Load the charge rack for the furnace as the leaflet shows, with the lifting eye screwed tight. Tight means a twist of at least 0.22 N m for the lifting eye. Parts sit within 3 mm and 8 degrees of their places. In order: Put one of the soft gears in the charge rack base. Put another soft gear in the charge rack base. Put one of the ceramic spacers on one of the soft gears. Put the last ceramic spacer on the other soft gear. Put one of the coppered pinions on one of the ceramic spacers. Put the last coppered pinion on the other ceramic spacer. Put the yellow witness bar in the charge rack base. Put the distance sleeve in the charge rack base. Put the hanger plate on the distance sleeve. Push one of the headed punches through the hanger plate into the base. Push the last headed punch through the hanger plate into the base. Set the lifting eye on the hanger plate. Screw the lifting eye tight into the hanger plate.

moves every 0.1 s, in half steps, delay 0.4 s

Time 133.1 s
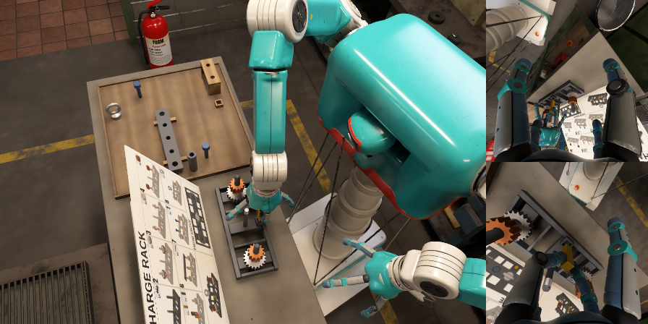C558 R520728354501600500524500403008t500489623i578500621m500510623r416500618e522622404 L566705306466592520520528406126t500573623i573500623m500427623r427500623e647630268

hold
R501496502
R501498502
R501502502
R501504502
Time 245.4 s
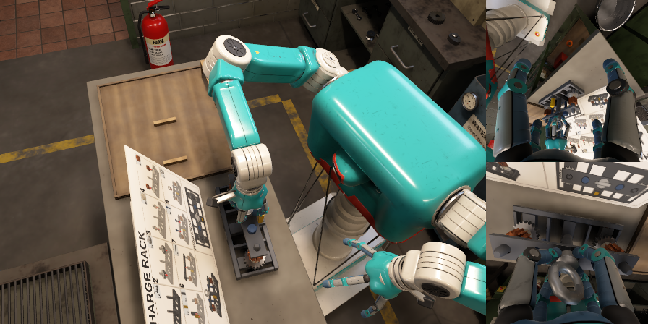C558 R511721352500600500540500592026t500480622i520500622m500519622r481500622e497668423 L567705306465592520519528406126t500573623i573500623m500427623r427500623e652664270

R497500499500556500500i478503489m496480490r521503489
R496500500500558500500i478503489m496479489r521503489
R496500500500558500500i478503489m496479489r521503489
R496500500501556502500i478503489m496479489r521503489
R496500500501558502500i478503489m496479489r522503489
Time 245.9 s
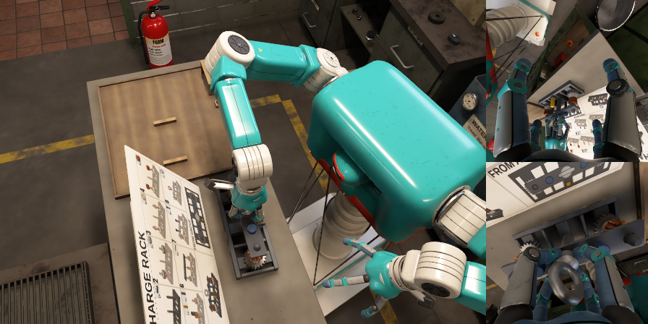C558 R511721352500600500581500559026t500480622i520500622m500519622r481500622e499666423 L567705306465592520519528406126t500573623i573500623m500427623r427500623e652664270

R496500500500558500500t499515493i478503489m496479489r522503489
R496500500498558501500t499515493i478503488m496479489r521503489
R496500500500556500500i478503488m496478488r521503488
R497500502500556500500i478503488m496478488r521503488
R497500502501558502500i478503488m496478488r521503488
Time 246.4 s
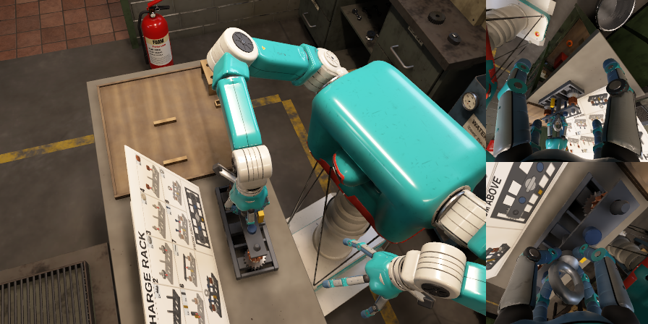C558 R511721351500600500600500505026t500480622i520500623m500519622r481500622e501662423 L567705306465592520520528406126t500573623i573500623m500427623r427500623e652664270

R497500502501558502500i477503488m496478488r521503488
R498500501500558500500i478503489m496478489r521503489
R498500501500556500500i478504489m496479489r521504489
R498500501500546500500i478504488m496478488r521504488
R498500501500536500500i478504488m496478488r521504488
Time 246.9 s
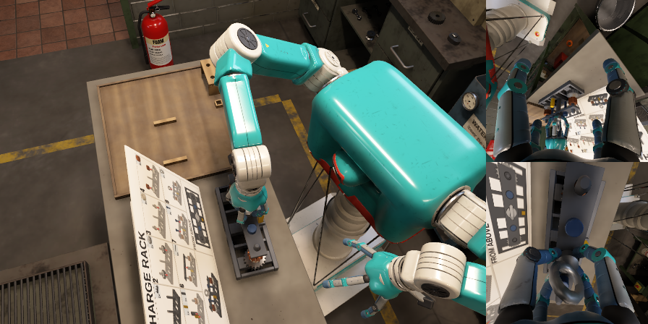C558 R511721351500600500589500454026t500480622i521500623m500519622r481500622e503659423 L567705306466592520520528406126t500573623i573500623m500427623r427500623e652664270

R498500501500526500500i477504488m496478488r521504489
R498500501500518500500i477504488m496478488r521504489
Ri477504488m496478488r521504489
Ri477504488m496479488r521504489
Ri477504488m496478488r521504489
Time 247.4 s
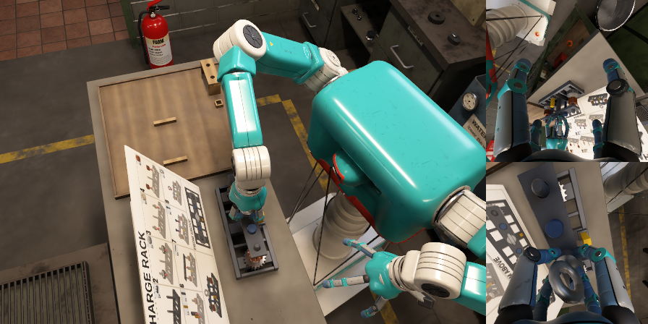C558 R511721351500600500564500423026t500479623i521500623m500519622r482500622e504657423 L567705306466592520520528406126t500573623i573500623m500427623r427500623e652664270

Ri477504488m496478488r521504489
R500498500t499512495i483502492m498483492r516502493
Rt500504499i494501498m499494498r506501498
R498498501t500499500i501500500m500501500r499500500
R497494502t500498500i502500500m500502500r498500500
R498488504500498500500t500501500i499500500m500499500r500500499
R499482503500486500500t500500499i499500499m500500499r499500499
R501480502500472500500t500494500i504500499m500505499r493500500
R503486501501454502500t500485500i515500499m500516499r484500501
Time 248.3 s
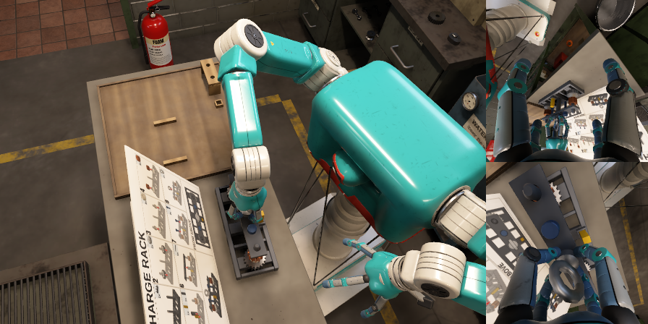C558 R510721351500600500558500419029t500478623i523500623m500520623r480500623e505657423 L567705306466592520520528406126t500573623i573500623m500427623r427500623e652664270

R503492501500438500500t500484501i518500500m500522499r482500501
R503496501500418500500i513500500m500514500
R500498500500404500500i505500500m500506500
R503498501500396500500
R504496500500394500500r498500500
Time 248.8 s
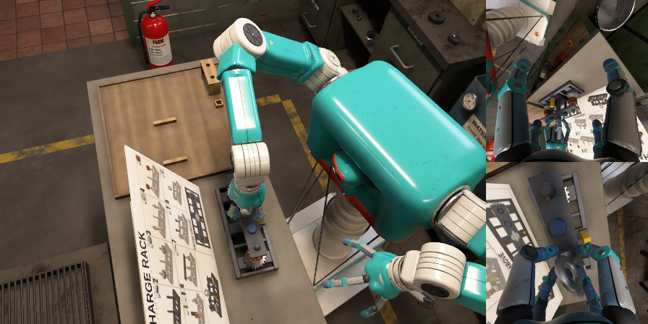C558 R510718352500600501573500432041t500472623i528500623m500527623r474500622e504657423 L567705306466592520520528406126t500573623i573500623m500427623r427500623e652664270

R503494501500394500500
R500494500500394500500
R501496502500394500500
R501498502500394500500e491516501
R503498501500394500500
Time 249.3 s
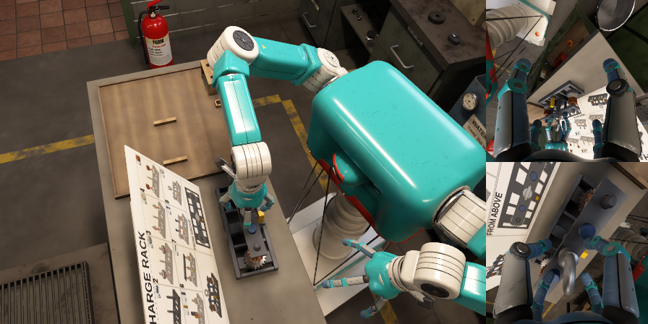C558 R510718351500600500598500521066t500461624i540500623m500540623r461500623e500664423 L566705306466592520520528406126t500573623i573500623m500427623r427500623e652664270

R503498501500394500500
R503496501499394498500
R501496502500394500500
R501496502498394501500
R501496502500392500500
